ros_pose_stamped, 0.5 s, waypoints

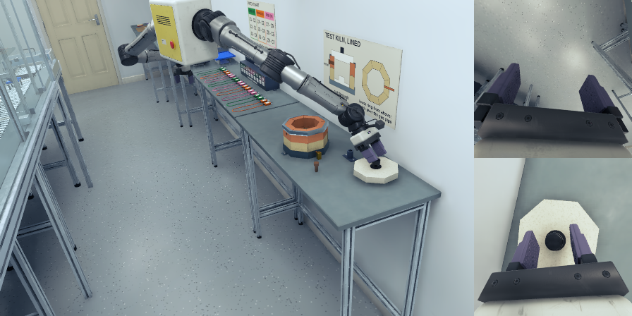R 277 -899 930, 11 -63 -77, -99 -16 0, 50. L 170 522 952, 0 0 -100, 50 -87 0, 94. Base. Camera -732 -1691 1636, 42 77 -48, 84 -53 -12
right_pose: {position: {x: 0.2771, y: -0.8992, z: 0.9299}, orientation: {x: 0.716, y: -0.609, z: 0.261, w: 0.219}}
right_gripper: {position: 0.0497}
left_pose: {position: {x: 0.1697, y: 0.5219, z: 0.9515}, orientation: {x: -0.966, y: -0.260, z: 0.001, w: 0.000}}
left_gripper: {position: 0.0940}
base: {forward: 0.0000, left: 0.0000, turn_left: 0.000}

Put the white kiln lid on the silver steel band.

right_pose: {position: {x: 0.2772, y: -0.8989, z: 0.9076}, orientation: {x: 0.716, y: -0.610, z: 0.261, w: 0.219}}
right_gripper: {position: 0.0347}
left_pose: {position: {x: 0.1697, y: 0.5222, z: 0.9517}, orientation: {x: -0.966, y: -0.260, z: 0.001, w: 0.000}}
base: {forward: 0.0001, left: 0.0000, turn_left: 0.000}
